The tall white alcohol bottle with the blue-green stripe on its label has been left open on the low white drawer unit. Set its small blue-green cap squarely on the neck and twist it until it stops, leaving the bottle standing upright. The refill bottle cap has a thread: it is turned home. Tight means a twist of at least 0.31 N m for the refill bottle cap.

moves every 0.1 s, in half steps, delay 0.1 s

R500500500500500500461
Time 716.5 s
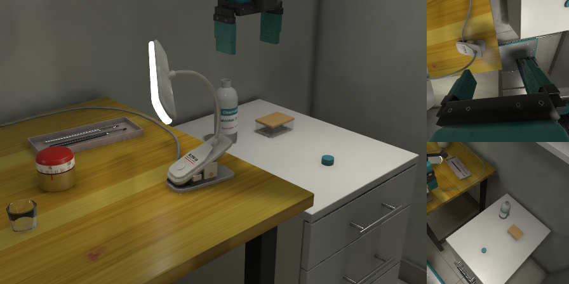C524 R515557480500600500574500567094e584472469

R500504512
R499510529501500502500
R498522553
R498530572504498502500
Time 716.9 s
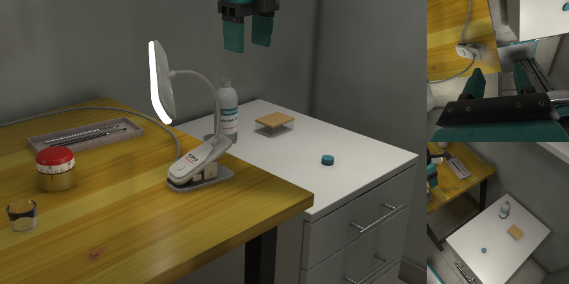C524 R515558484499600500574501567055e584472470

R496538592
R497542604504498502500
R497544608
R497542608502498503500
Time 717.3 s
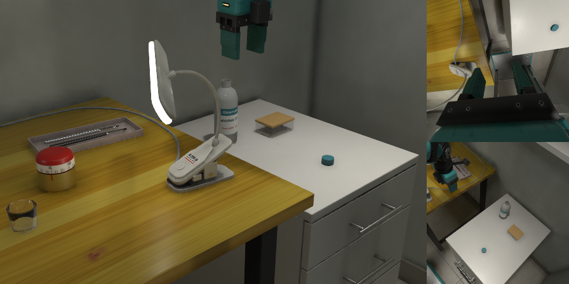C524 R514567505498600502573500568055e579477478

R495542609505498504500
R497542608505500504500
R496544606505500504500
R497546611
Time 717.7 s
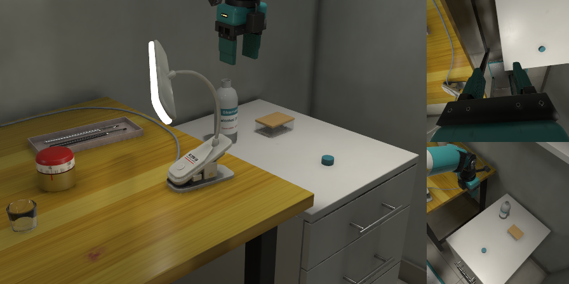C524 R513576529495600504573500569055e573485491

R495544609504498502500
R494542608505498504500
R490542608
R488544612504498502500
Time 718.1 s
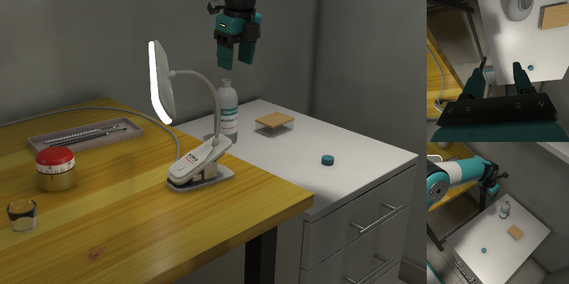C524 R512586553493600507572500570055e569497505

R486540601505498504500
R484534591
R486526568502500503500
R490518544502500503500
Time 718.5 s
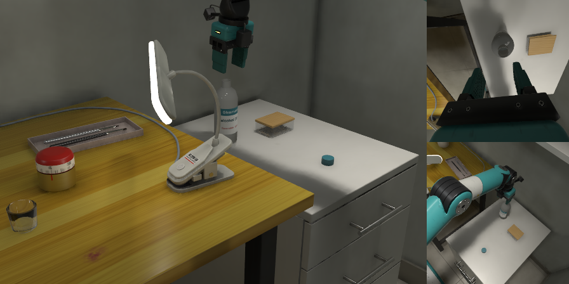C524 R509594575492599509571500570055e566516518

R493506523504498502500
R496504512
hold
R498500501
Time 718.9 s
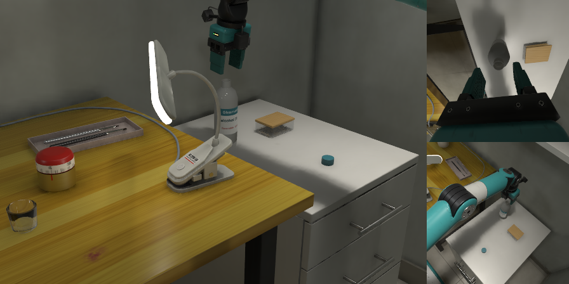C524 R508596579490599510571500571055e565524521

hold
hold
hold
R500512500
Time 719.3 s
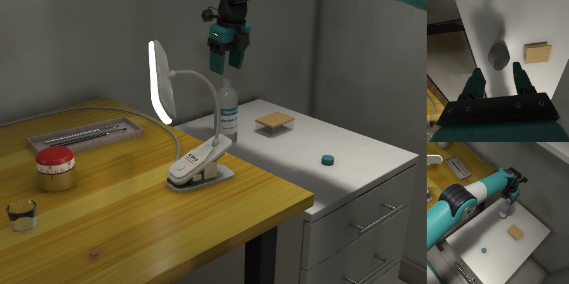C524 R507596579490599510571500571055e565524522

R503526501
R501538502
R501540502
R498536501
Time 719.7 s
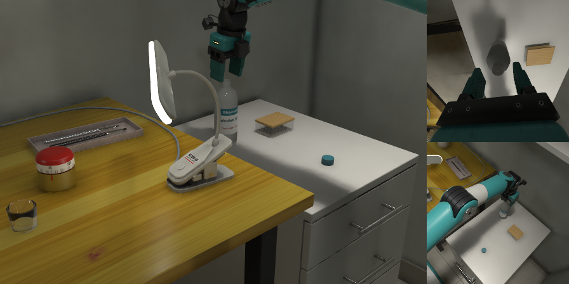C524 R508602580490599510571500571055e565527522

R498526501
R498512501
hold
R500500500
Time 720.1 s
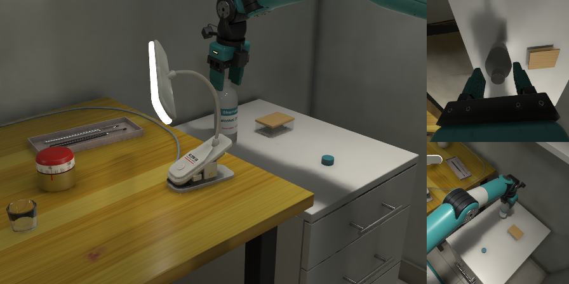C524 R507607580490599510571500571055e564531523

R500500500500500500460
R500500500500500500460
R500500500500500500460
R500500500500500500477
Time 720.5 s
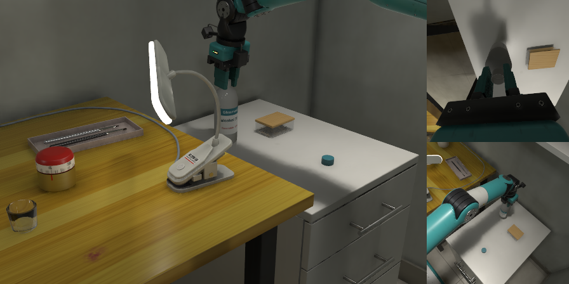C524 R507607580490599510571500571023e564531523

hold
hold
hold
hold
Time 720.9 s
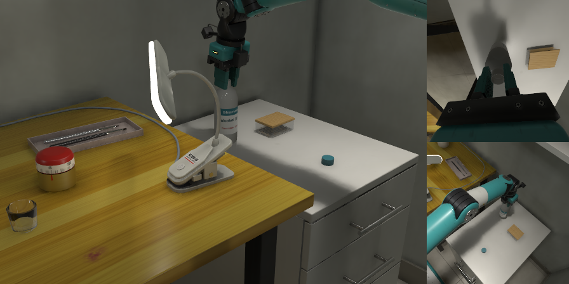C524 R507607580490599510571500571023e564531523

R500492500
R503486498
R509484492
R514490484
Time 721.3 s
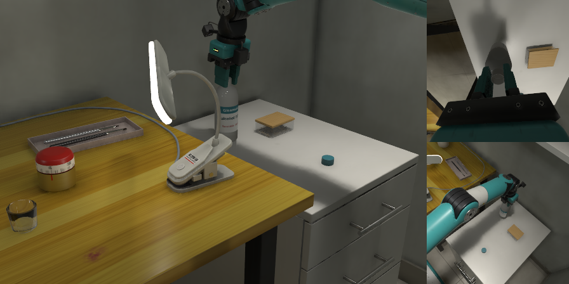C524 R508605580490599510571500571023e564530523

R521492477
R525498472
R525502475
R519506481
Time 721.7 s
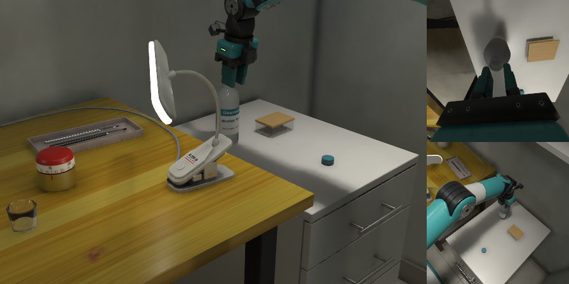C524 R512604575490599510571500571024e566520521

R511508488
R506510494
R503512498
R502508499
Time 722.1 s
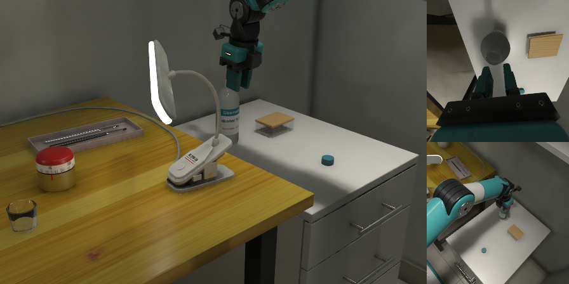C524 R515606572490599510571500571023e567517520

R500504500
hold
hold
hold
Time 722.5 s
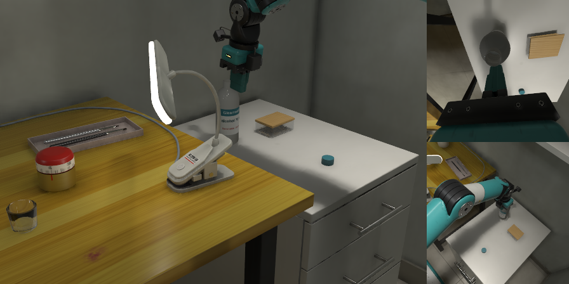C524 R515607572490599510571500571000e567518520

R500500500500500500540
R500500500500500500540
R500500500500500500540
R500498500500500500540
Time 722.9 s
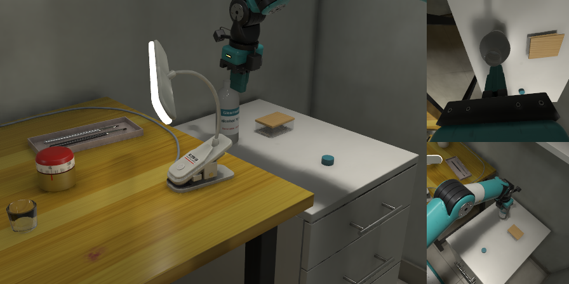C524 R515607572490599510571500571000e567518520

R500498500500500500540
R500500500500500500540
R500500500500500500538
hold
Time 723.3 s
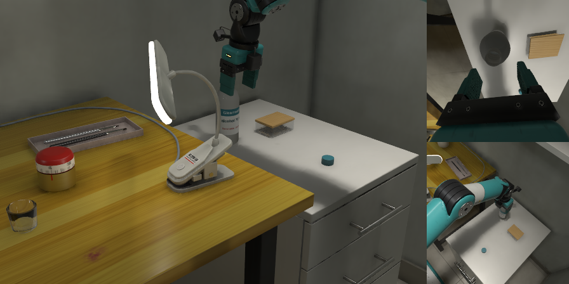C524 R515607572490599510571500571079e567518520

hold
hold
R494506506
R484516515
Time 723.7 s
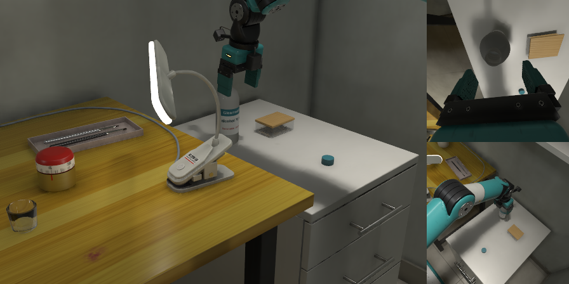C524 R515607573490599510571500571086e567517520

R477528524
R475536528
R479538523
R485534514
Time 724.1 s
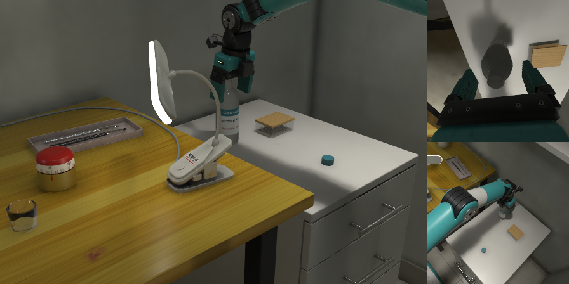C524 R510614578490599510571500571086e564528522

R493522507
hold
R498502501
R498500501500500500460
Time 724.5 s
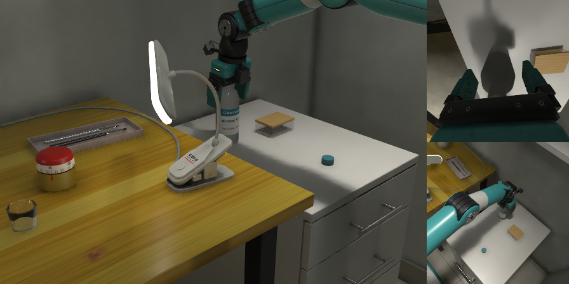C524 R508617579490599510571500571086e563536524

R500500500500500500460
R500500500500500500460
R500500500500500500460
R500498500500500500490
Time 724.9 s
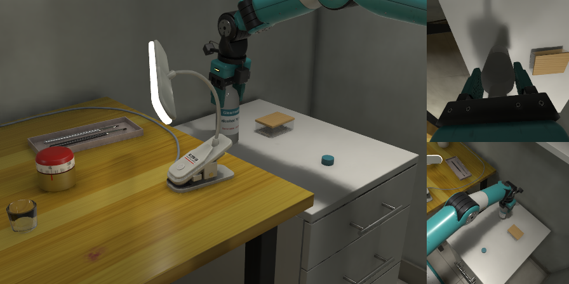C524 R508618579490599510571500571057e563536524

R500494500500500500490
R500490500500500500490
R500488500
R500488500
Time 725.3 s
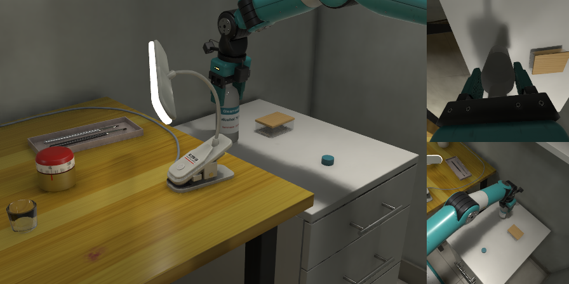C524 R508616579490599510571500571057e563536523

R500490500
hold
hold
R506498494
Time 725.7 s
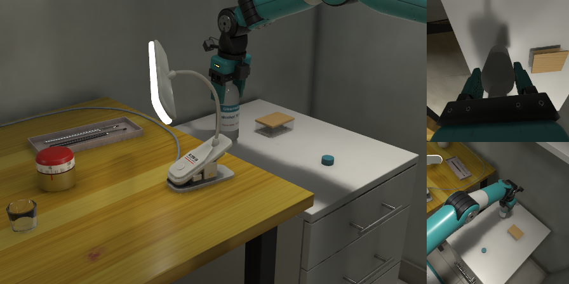C524 R508615579490599510571500571057e563535523

R513500487
R519500478
R523502476
R521502477
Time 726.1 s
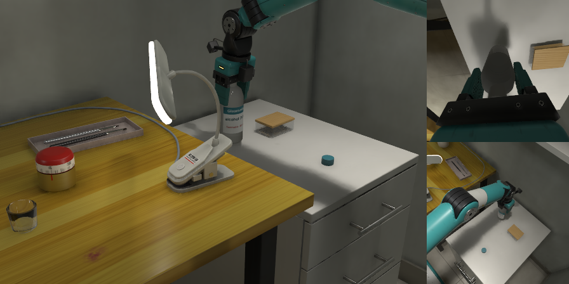C524 R511615576490599510571500571057e564529523

R519506481
R511506488
R504508495
R502508499
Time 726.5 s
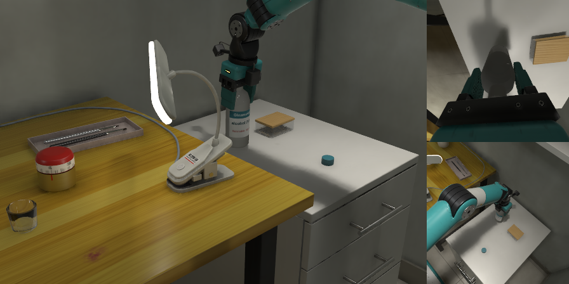C524 R515617573490599510571500571057e565524522

R502506499
hold
hold
R500504500500500500527
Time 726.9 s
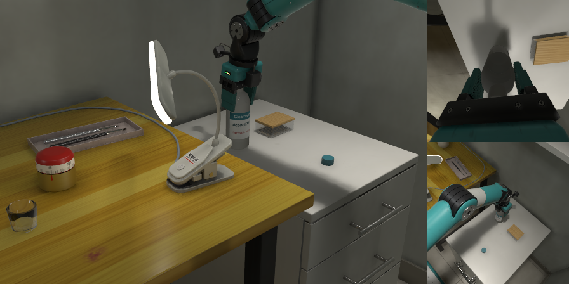C524 R515618573490599510571500571057e565524522

hold
hold
hold
hold
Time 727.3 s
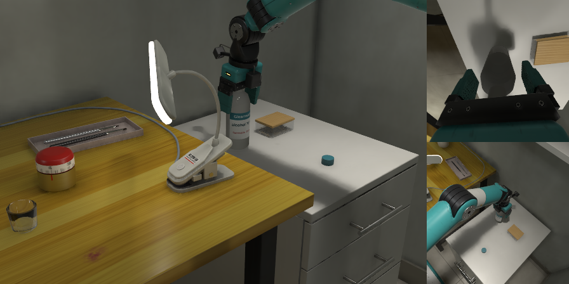C524 R515618573490599510571500571084e565525522

R503498498
R507498493
R514494484
R523492476
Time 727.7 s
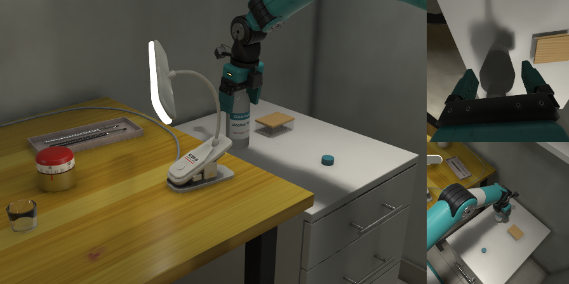C524 R516618571490599510571500571084e565524522

R533488465
R542486457499490498500
R551482449500472496500
R558484449502452492500
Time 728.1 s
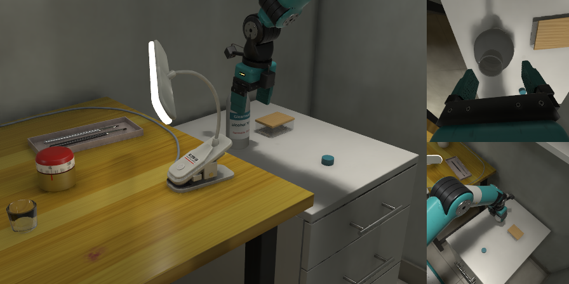C524 R524615563490599509566499575084e568514519

R563488451504432491500
R568494457501422490470
R572500464500420488500
R577506473501416490500
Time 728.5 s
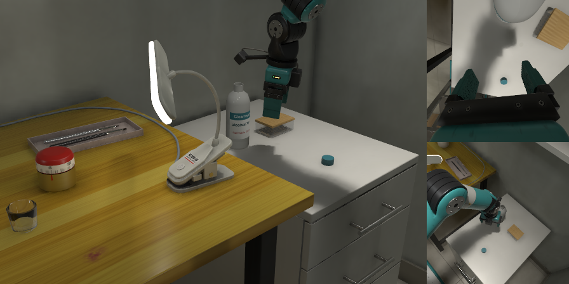C524 R538613553493599507520495598074e573502516

R580510480499418491500
R579516483499418491500
R575522484499418491500
R567534486497418492500
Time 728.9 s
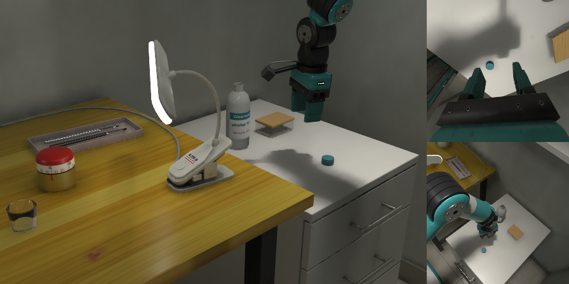C524 R556616549496600504458495591054e580498517

R556548488497418495500
R540552489497426495500
R524548492498442497500
R514542496498460497500
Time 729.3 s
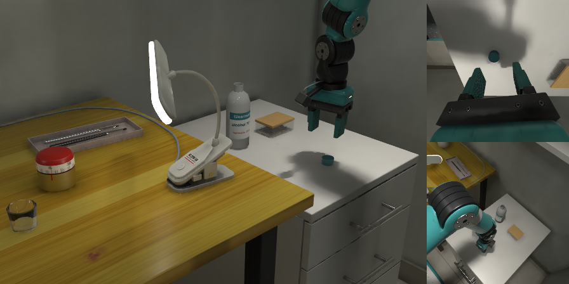C524 R566626547499600500416499553054e583502523

R508530497
R503516498
hold
hold
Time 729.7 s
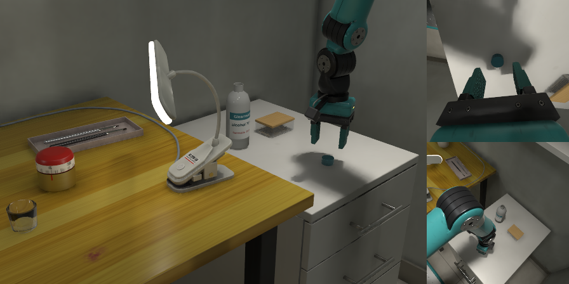C524 R568632546500600499410500543054e582508526

hold
R500500500
hold
hold
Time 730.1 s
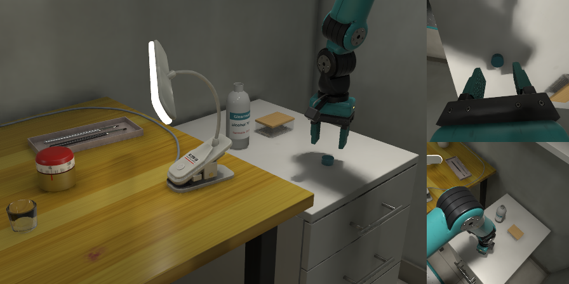C524 R568632546500600500410500543054e582508526

R500514500
R502530499
R502544499
R502546499
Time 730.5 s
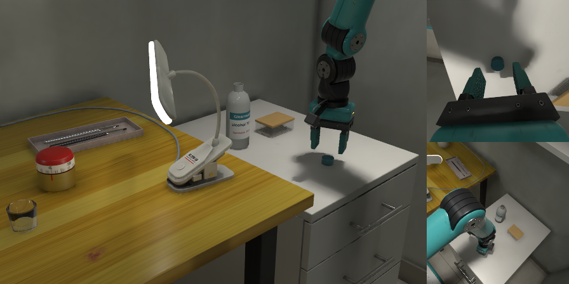C524 R568636546500600500410500543054e581510527

R500540500
R500528500
R501514497
R500504500
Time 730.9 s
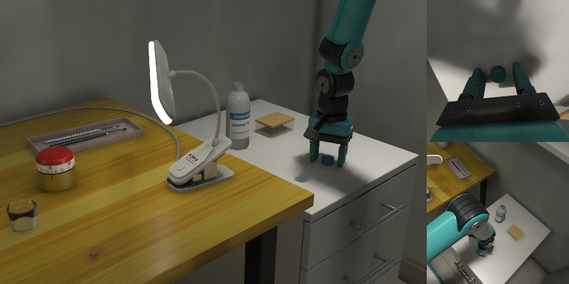C524 R568644546500600499410500543054e579518530

hold
R500500500500500500460
R500500500500500500460
R500500500500500500460
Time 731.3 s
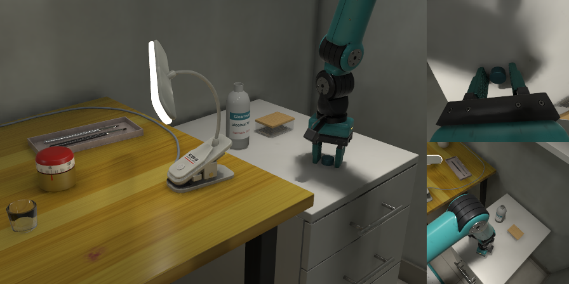C524 R568644546500600499410500543031e579519530

R500500500500500500490
R500500500500500500490
R500500500500500500490
hold
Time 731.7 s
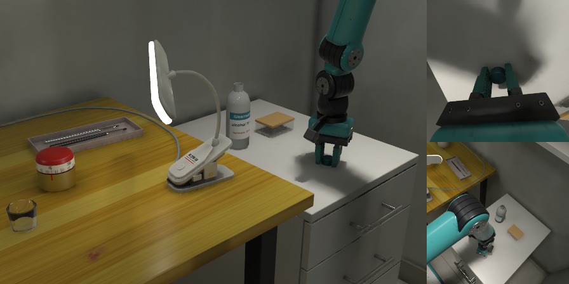C524 R568644546500600499410500543028e579519530

hold
hold
hold
R498480501501492502500
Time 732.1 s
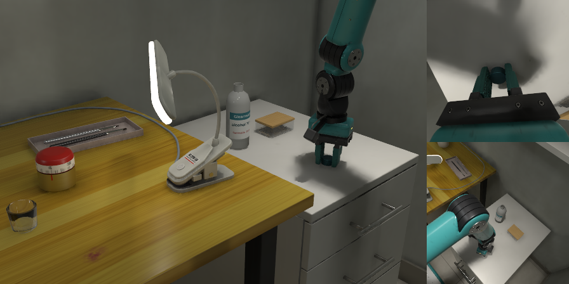C524 R568644546500600499410500543028e579519530

R495456503501482502500
R482436509500476500500
R467424516499470498500
R456418520499468498500
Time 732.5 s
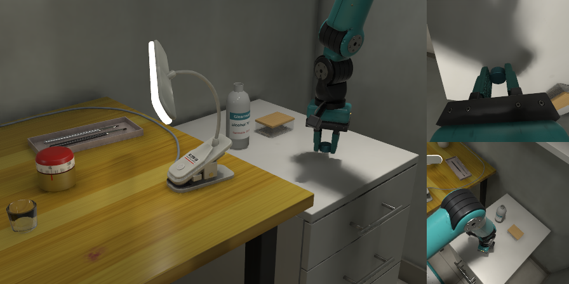C524 R566634547500600500405500530028e580512527

R449420525500466500500
R448422526500468500500
R446420527500468500500
R443422526500468500500
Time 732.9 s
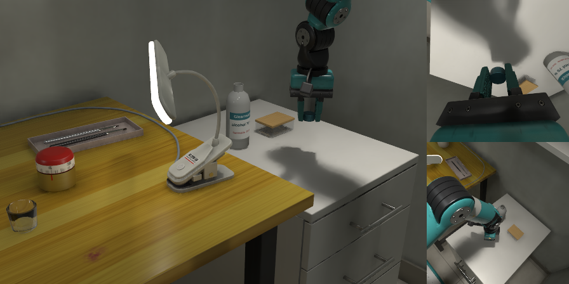C524 R555616553500600500400500505028e580501520

R440428528500468500500
R433436533500468500500
R428446536500468500500
R421460540500468500500
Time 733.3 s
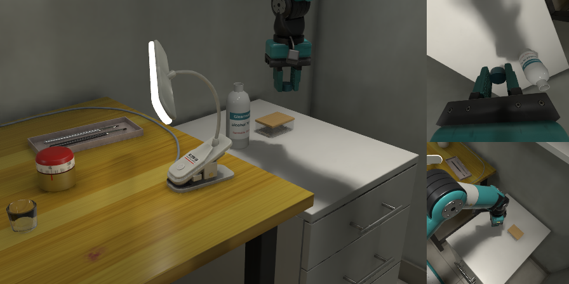C524 R541601559500600500402500481028e579498516

R416472543500466500500
R418490539498468501500
R425498535501470502500
R444502528501474502500
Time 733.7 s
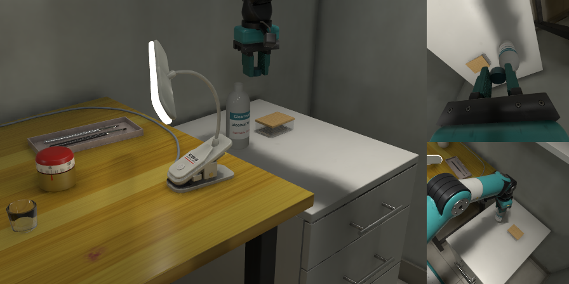C524 R523596568501600499410500457028e571507518

R466502517501482502500
R480504510500490500500
R490502504500496500500
hold
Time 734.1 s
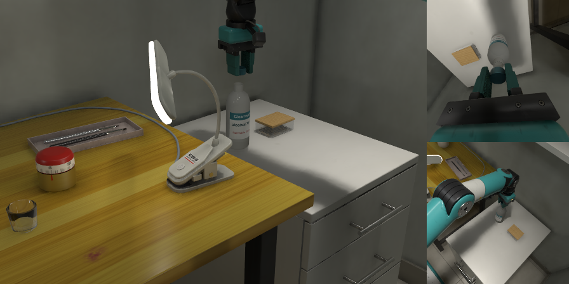C524 R516596571500600500416500446028e567517520

R501500502
hold
R500500500
hold
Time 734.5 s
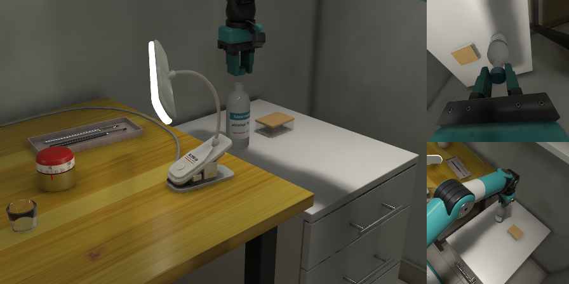C524 R516596571500600500416500446028e567517520

hold
R500502500
R498506501
R498510501
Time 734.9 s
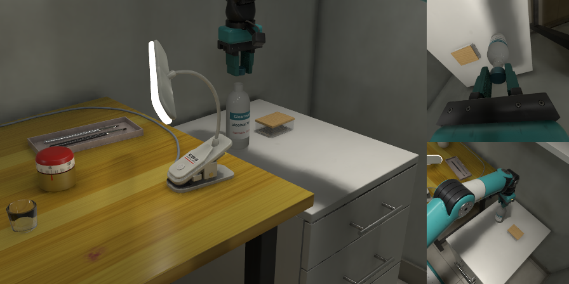C524 R516596571500600500416500446028e567517520

R501510502
R501510502
R499510503
R498510501
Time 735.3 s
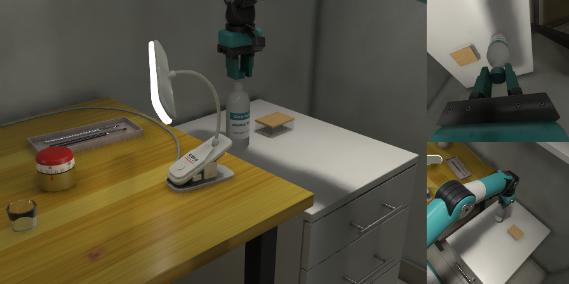C524 R516599572500600500416500446028e566519520

R500510500
R500512500
R498510501
R498510501
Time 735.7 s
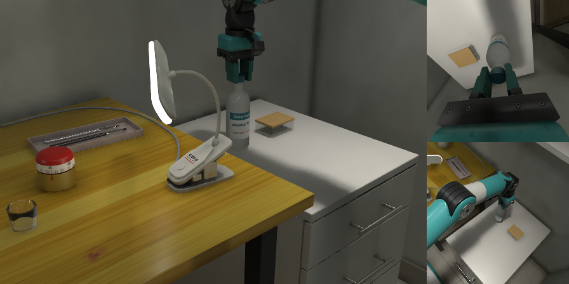C524 R515601572500600500416500446028e566521521

R500510500
R502510499
R500510500
R500512500
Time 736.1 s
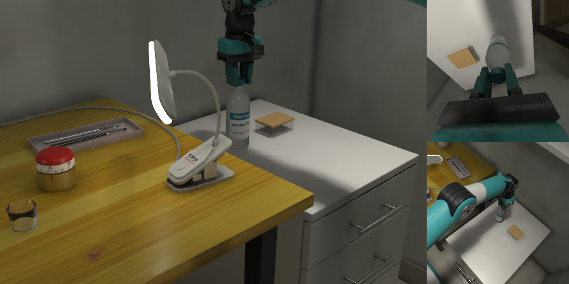C524 R515603572500600500416500446028e566522521

R500512500
R500510500
R500500500
hold
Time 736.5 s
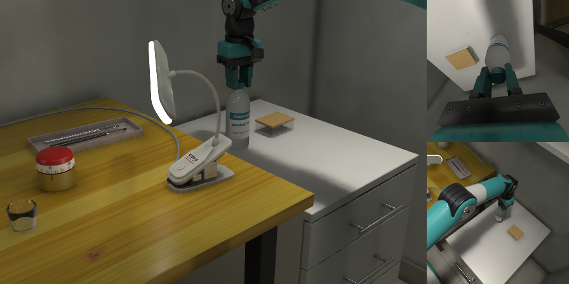C524 R515605572500600500416500446028e565523521

hold
hold
hold
hold
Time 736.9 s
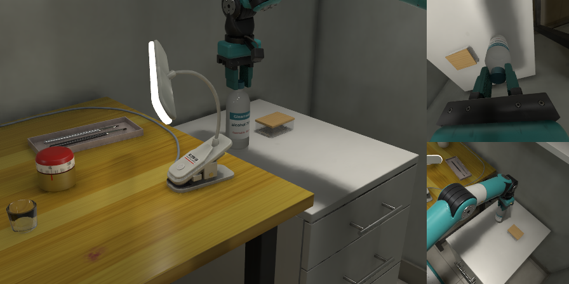C524 R515605572500600500416500446028e565523521

hold
R502508499500504500500
R502514499500512500500
R502520499500524500500
